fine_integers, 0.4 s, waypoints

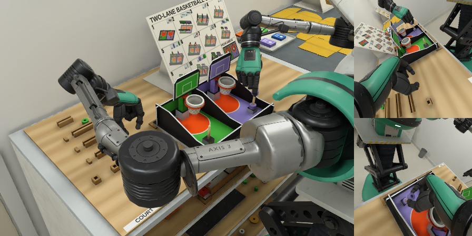R 367 -112 107, -16 -9 -98, -52 86 1, 9, tips 15 30 124, 15 63 125, 6 45 64, -10 42 57, -22 41 52. L 470 314 130, -14 0 -99, -3 100 0, 14, tips 15 -27 124, 15 -68 125, 7 -44 74, -10 -41 66, -21 -39 59. Base. Camera -109 700 707, 57 -54 -62, -69 -72 0
36737,-11169,10708,7979,-28535,657,911,1510,2997,12390,1522,6342,12504,611,4473,6433,-1017,4199,5734,-2183,4149,5197,46962,31446,13023,526,-30054,17,1362,1482,-2705,12389,1505,-6751,12538,655,-4382,7379,-1019,-4070,6557,-2146,-3874,5907,0,0,0

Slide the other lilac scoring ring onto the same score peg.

36789,-11314,10389,7954,-28520,673,0,1595,3645,12230,1606,5704,12332,691,4388,6434,-955,4050,5838,-2146,4151,5188,46972,31386,13042,521,-30077,-2,1323,1491,-2690,12391,1467,-6705,12533,641,-4320,7321,-1021,-4072,6573,-2124,-3875,5908,-4,-54,-1
